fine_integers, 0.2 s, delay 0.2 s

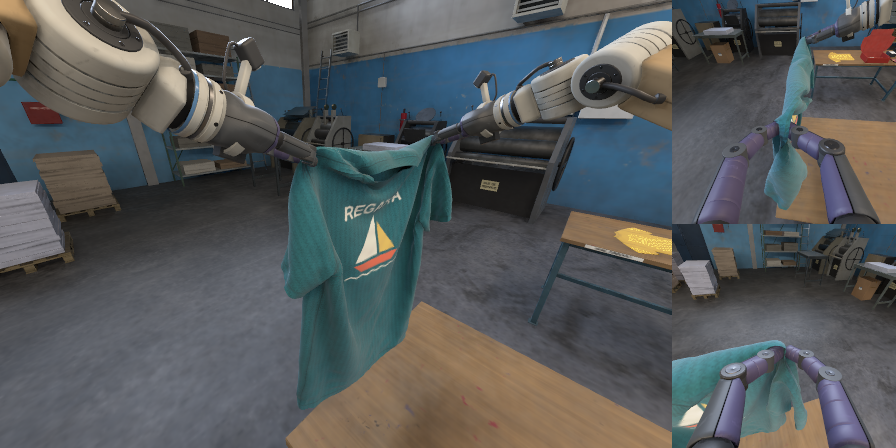R 652 -388 742, 89 24 -39, 26 -97 0, 0, tips 0 -8 147, 0 7 148. L 486 -63 740, 58 -70 -42, -77 -64 0, 0, tips 0 5 147, 0 -9 148. Base. Head -13 24. Camera 107 -23 805, 89 -20 -41, -22 -98 0
65194,-38806,74215,-24864,-3351,-16433,0,0,-794,14677,0,733,14845,48573,-6257,73978,21031,-9826,13448,0,0,530,14672,0,-949,14783,0,0,0,-2215,4175

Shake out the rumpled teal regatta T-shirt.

67035,-40357,74194,-25087,-2246,-16998,0,0,1892,13073,0,-3337,12071,48516,-8527,73917,21003,-9688,13575,0,0,-2142,13038,0,2912,12218,13,8,4,-2215,4188
